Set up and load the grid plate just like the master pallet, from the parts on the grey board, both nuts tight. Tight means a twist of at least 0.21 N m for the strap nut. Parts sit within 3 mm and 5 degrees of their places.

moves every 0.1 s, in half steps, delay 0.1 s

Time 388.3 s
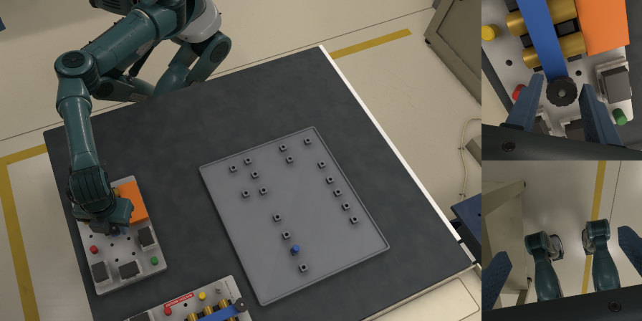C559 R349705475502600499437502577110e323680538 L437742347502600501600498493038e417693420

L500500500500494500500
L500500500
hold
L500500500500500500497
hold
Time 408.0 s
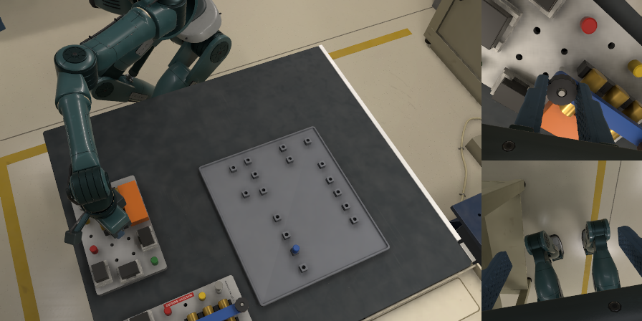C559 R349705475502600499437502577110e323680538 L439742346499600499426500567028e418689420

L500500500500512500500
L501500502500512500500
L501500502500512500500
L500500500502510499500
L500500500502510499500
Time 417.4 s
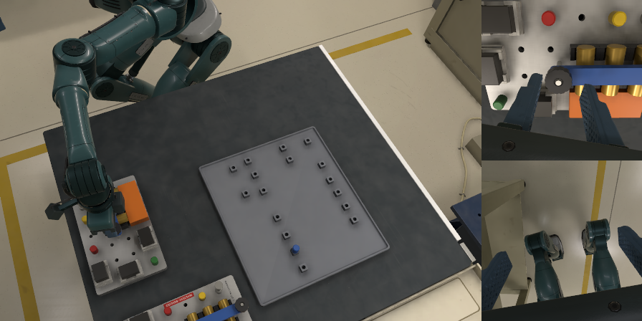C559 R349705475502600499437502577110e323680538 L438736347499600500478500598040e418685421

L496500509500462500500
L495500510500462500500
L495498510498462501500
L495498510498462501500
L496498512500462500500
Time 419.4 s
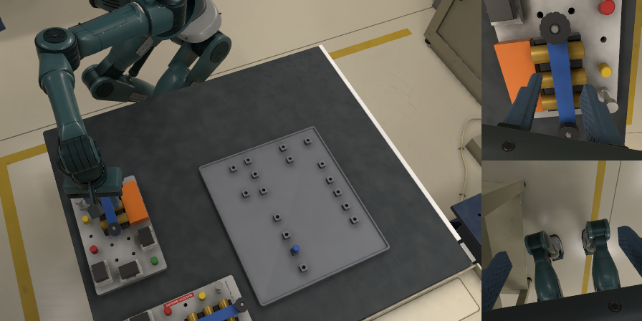C559 R349705475502600499437502577110e323680538 L434735360500600497401500489040e406686430

L495500510500462500500
L497500511500462500500
L497500511500462500500
L495500510500462500500
L495500510500462500500
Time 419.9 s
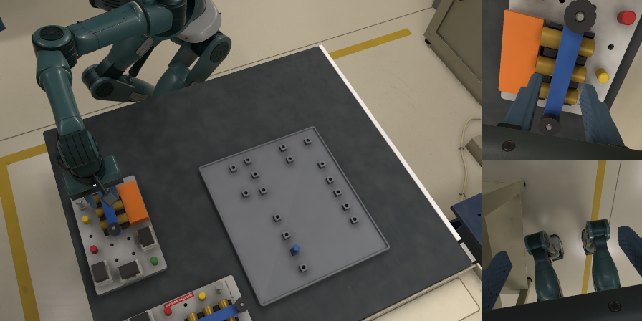C559 R349705475502600499437502577110e323680538 L432735363501600497411500455040e404687433

L496500509501462502500
L495500510501462502500
L495500510500462500500
L495500510500462500500
L496500512500462500500
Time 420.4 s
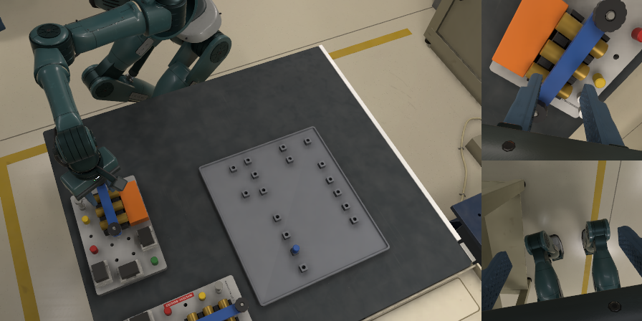C559 R349705475502600499437502577110e323680538 L431735366501600498433499426040e402688435

L496500512500464500500
L496500512500464500500
L496502509500462500500
L496502509500462500500
L495502510500462500500
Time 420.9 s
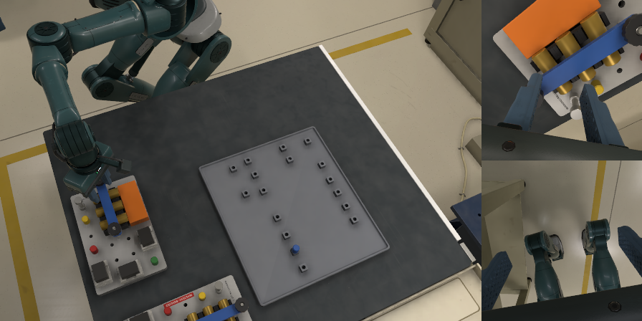C559 R349705475502600499437502577110e323680538 L429735369502600498464499407040e400689438

L495500510500462500500
L495502510500462500500
L496502512500462500500
L496502512500462500500
L496500509500462500500
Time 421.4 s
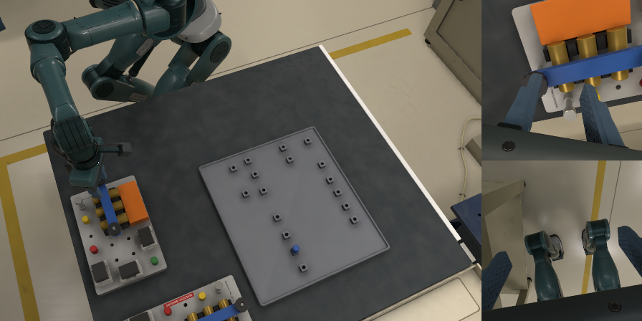C559 R349705475502600499437502577110e323680538 L427735373502600499499499400040e398690440

L496500509500462500500
L495500510500464500500
L495502510500464500500
L495502510501462502500
L495500510501462502500
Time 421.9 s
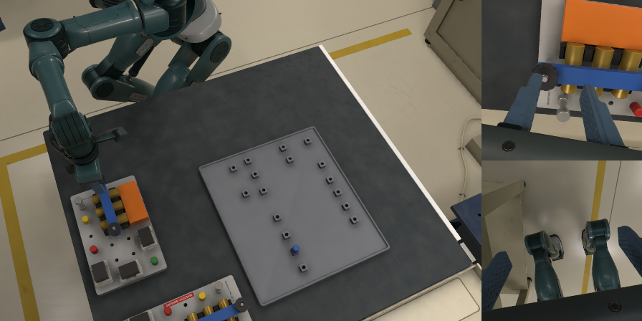C559 R349705475502600499437502577110e323680538 L426736375503600499534498406040e396691443

L496500512500462500500
L496502512500462500500
L496502509500464500500
L497500507500470500500
L499500506500480500500
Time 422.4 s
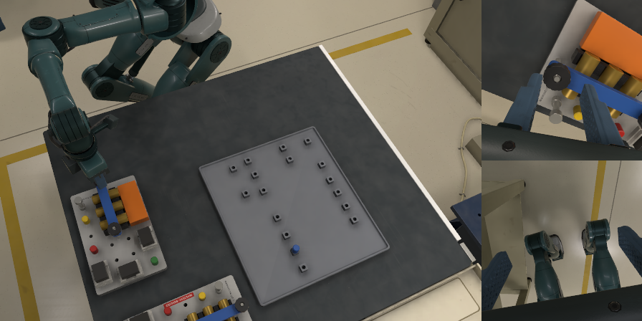C559 R349705475502600499437502577110e323680538 L424736378502600500565499424040e394692445

L499500503500490500500
hold
L500500500
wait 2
L499504503
L499508503
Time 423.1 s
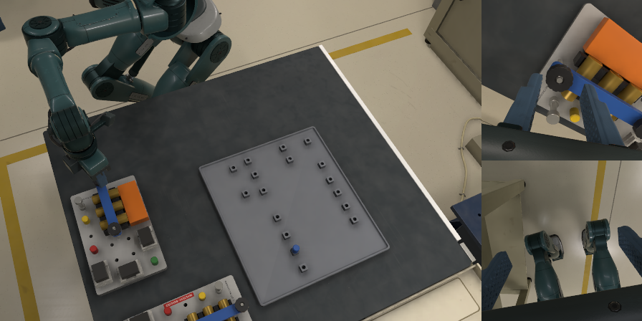C559 R349705475502600499437502577110e323680538 L424736378502600500570499428040e394692446

L498512504
L498516504
L499518503
L500518500
L500514500
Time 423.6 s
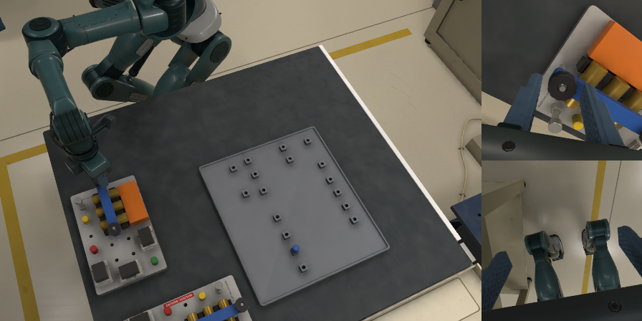C559 R349705475502600499437502577110e323680538 L423740379502600500570499428040e393694447

L500510500
hold
hold
hold
L500498500500500500496
hold
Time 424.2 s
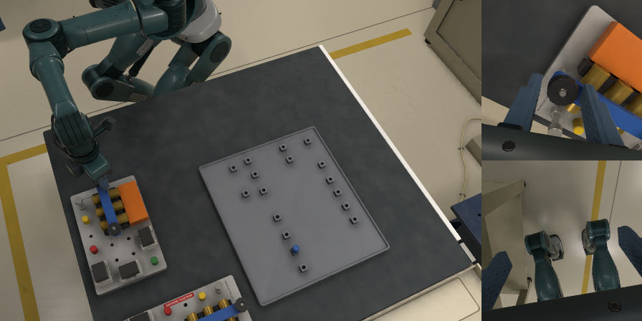C559 R349705475502600499437502577110e323680538 L423742379502600500570499428040e393695447

L499500498500500500496
hold
L500500500500500500496
hold
L500500500500500500496
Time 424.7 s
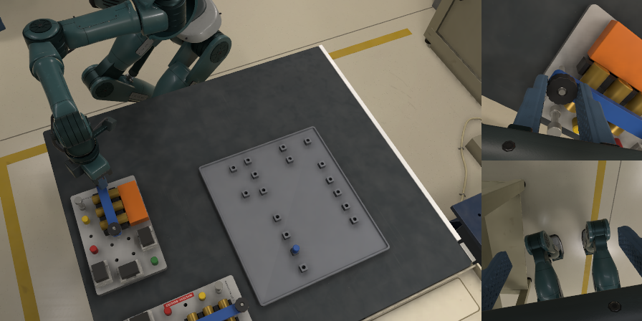C559 R349705475502600499437502577110e323680538 L423742379502600500570499428029e393695447

hold
L500500500500500500496
L500500500500500500505
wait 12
L500500500500510500500
L500500500500520500500
L500500500500526500500
L500500500500530500500
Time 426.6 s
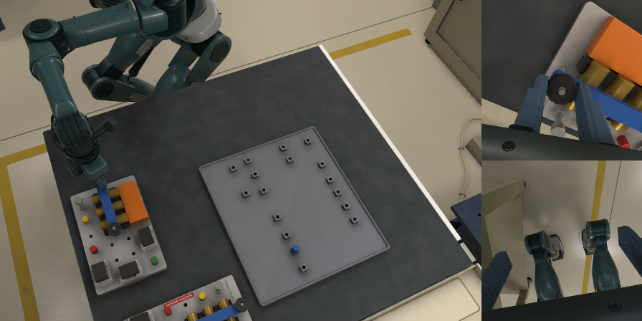C559 R349705475502600499437502577110e323680538 L423742379502600500563499422029e393695447

L500500500500524500500
L500500500500516500500
L500500500500512500500
L500500500500512500500
L500500500500512500500
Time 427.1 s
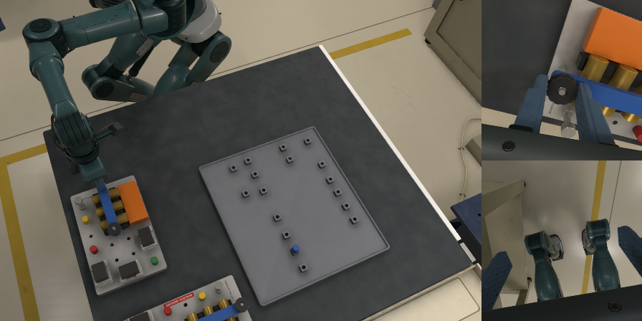C559 R349705475502600499437502577110e323680538 L424742379502600500548499412029e393695447

L500500500500510500500
L500500500500510500500
L500500500500512500500
L500500500500512500500
L500500500500512500500
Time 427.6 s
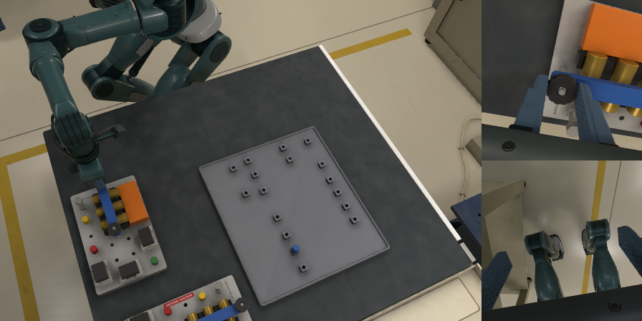C559 R349705475502600499437502577110e323680538 L424742379502600499539499408029e393695447

L500500500500512500500
L500500500500512500500
L500500500500520500500
L500500500500528500500
L500500500500532500500
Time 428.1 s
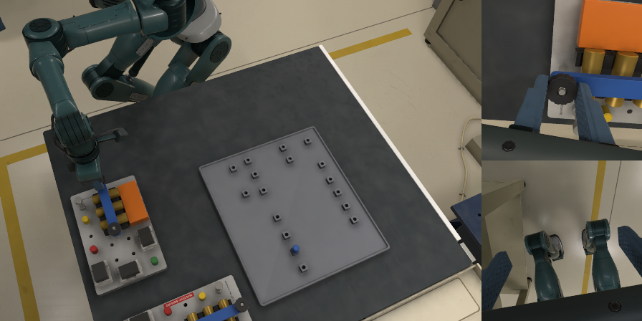C559 R349705475502600499437502577110e323680538 L424742379502600499525499403029e393695447

L500500500500534500500
L500500500500534500500
L500500500499532498500e501492502
L500500500499532498500
L500500500500532500500
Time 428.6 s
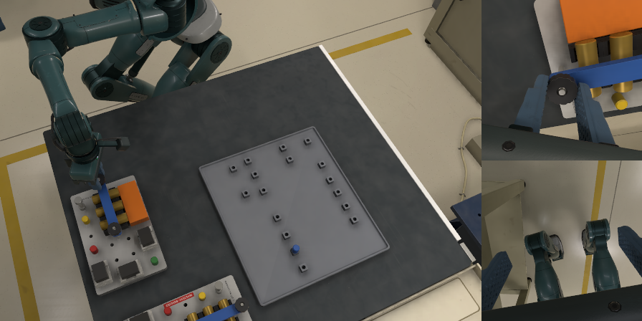C559 R349705475502600499437502577110e323680538 L424742379502600498495498400029e393694447

L502500499500532500500
L502500499500534500500
L502500499500534500500
L500500500500496500500
hold
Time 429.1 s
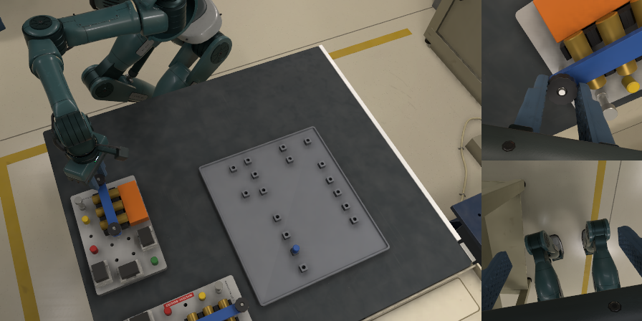C559 R349705475502600499437502577110e323681537 L425742379501600498468499405029e393693447

L500500500500492500500
hold
hold
L500500500500500500490
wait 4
L500500500500504500500
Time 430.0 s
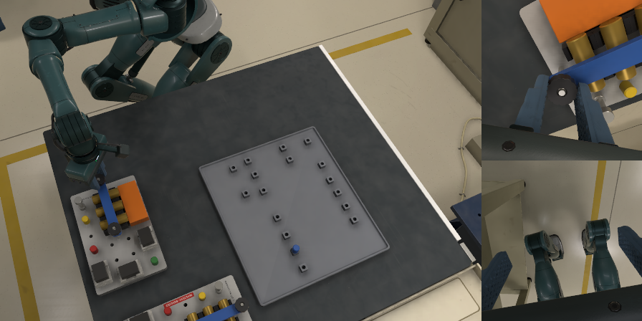C559 R349705475502600499437502577110e323681537 L425742379501600498475499403028e393694447

L500500500500510500500
L500500500500512500500
L500500500500512500500
L500500500500514500500
L497500499500514500500
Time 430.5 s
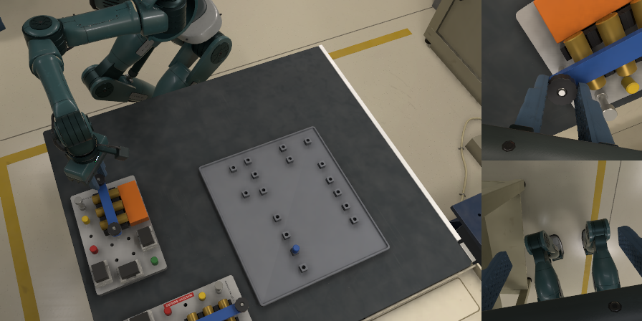C559 R349705475502600499437502577110e323681537 L425742379501600498467499406028e393693447

L499500498500512500500
L500500500500512500500
L500500500500512500500
L500500500500514500500
L500500500500514500500
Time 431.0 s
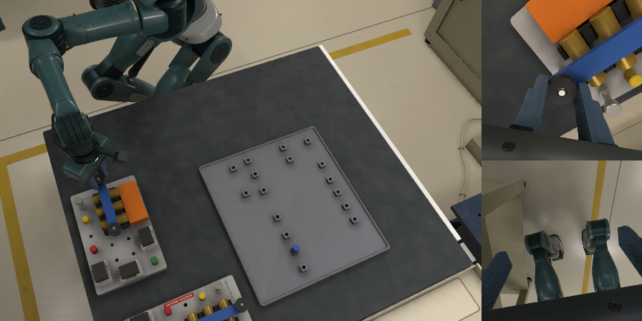C559 R349705475502600499437502577110e323681537 L425742379501600498457499410028e393693447

L499500498500512500500
L500500500500512500500
L500500500500512500500
L500500500500512500500
L500500500500512500500
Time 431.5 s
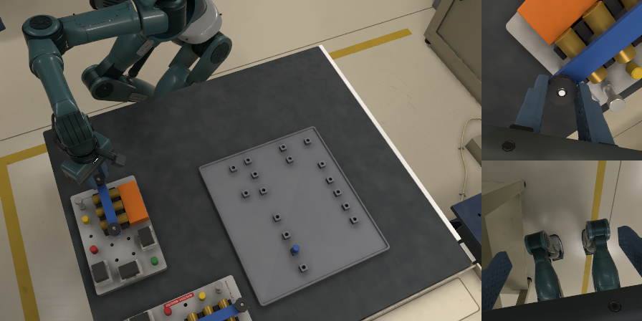C559 R349705475502600499437502577110e323681537 L425742379501600498447499415028e394693447

L500500500500512500500
L499500498500512500500
L499500498500514500500
L499500498500514500500
L499500498500512500500
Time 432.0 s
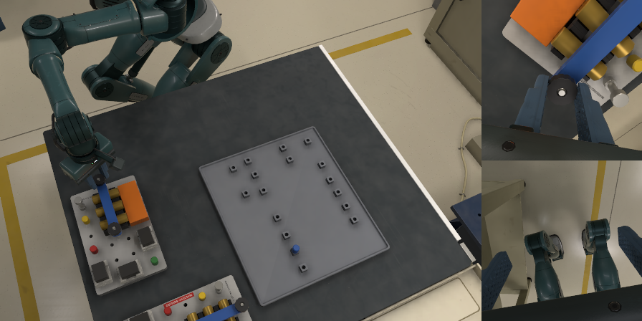C559 R349705475502600499437502577110e323681537 L425742379501600498438499422028e394693447

L499500498500512500500
L499500498500512500500
L500500500499514498500
L500500500499514498500
L500500500500512500500
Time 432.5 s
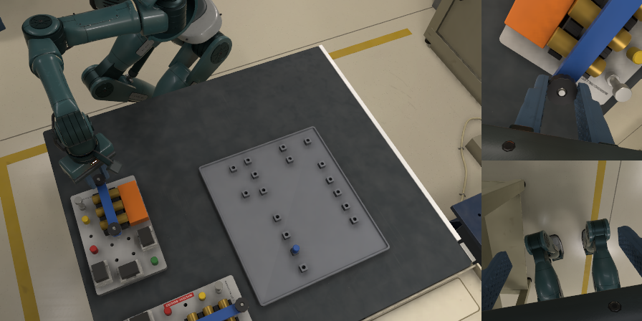C559 R349705475502600499437502577110e323681537 L425742379501600497430499429028e394693447

L500500500500512500500
L500502500500512500500
L499502498500512500500
L499502498500514500500
L500500500500514500500
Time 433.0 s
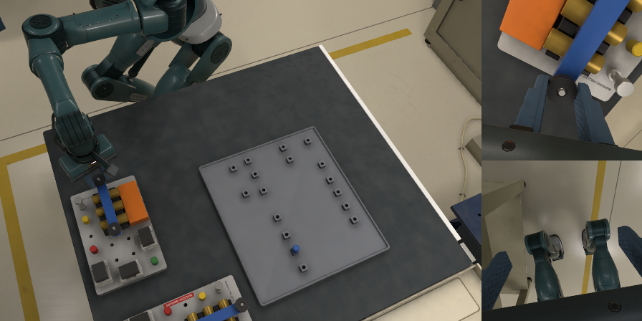C559 R349705475502600499437502577110e323681537 L425742379500600497423499436028e394693447

L500500500500512500500
L500500500500512500500
L500500500500512500500
L500500500500512500500
L500500500500512500500
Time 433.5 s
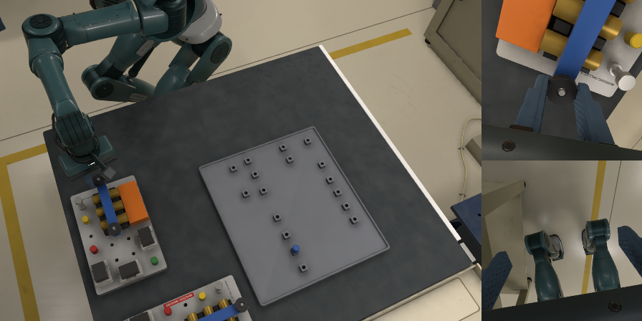C559 R349705475502600499437502577110e323681537 L425742379500600497416499445028e394692447

L500500500500514500500
L500500500499514498500
L499500498499512498500
L499500498500512500500
L499498498500512500500
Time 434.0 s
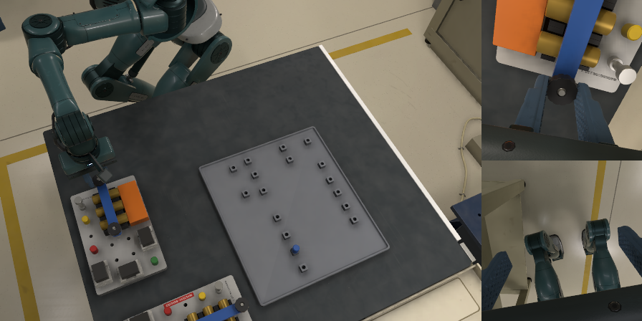C559 R349705475502600499437502577110e323681537 L425742379500600497411499455028e394692447

L499498498500512500500
L500498500500514500500
L500498500500514500500
L500498500500512500500
L500498500499512498500
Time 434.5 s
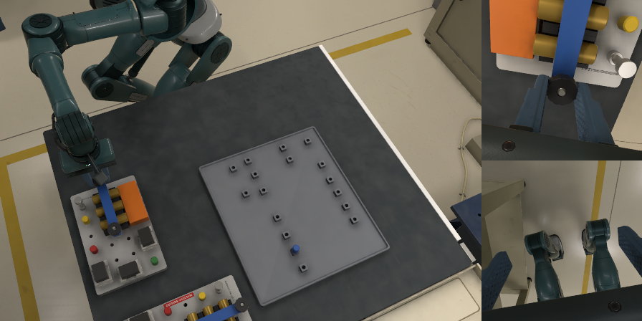C559 R349705475502600499437502577110e323681537 L426742379500600497406499465028e394692447

L498498501499514498500
L498500501500514500500
L498500501502512499500
L500500500502512499500
L500500500500514500500
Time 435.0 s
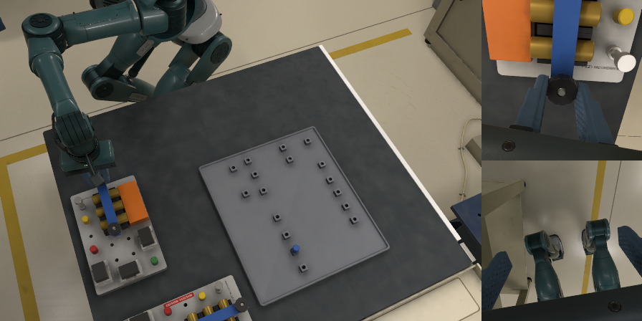C559 R349705475502600499437502577110e323681537 L426742379500600497403499475028e394692447

L500500500500514500500
L500500500500512500500
L497500499499512498500
L497500499499512498500
L499500498500514500500
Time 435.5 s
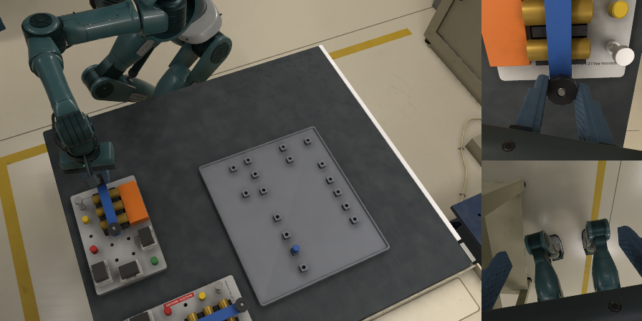C559 R349705475502600499437502577110e323681537 L426742378500600497401499485028e394692447

L499500498500514500500
L500500500500514500500
L500500500500512500500
L500500500500512500500
L500500500500514500500
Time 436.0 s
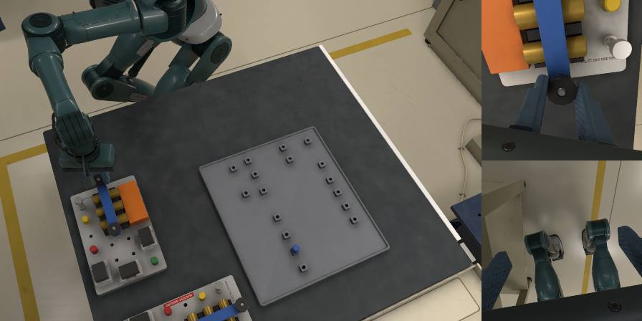C559 R349705475502600499437502577110e323681537 L426742378499600498400499496028e394692447

L500500500499514498500
L499500498499512498500
L499500498500512500500
L500500500500514500500
L498500501499514498500
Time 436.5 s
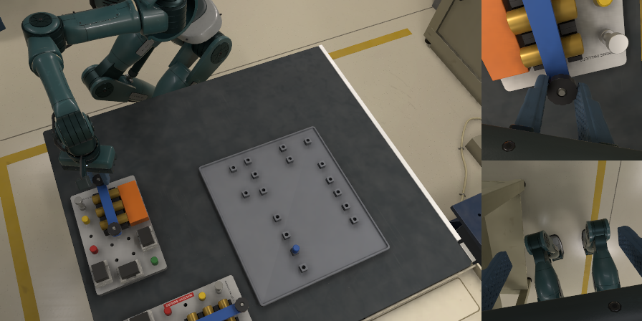C559 R349705475502600499437502577110e323681537 L426742378499600498400499507028e394691447

L498498501499512498500
L499498498500512500500
L500498500500514500500
L500500500500514500500
L498500501500512500500
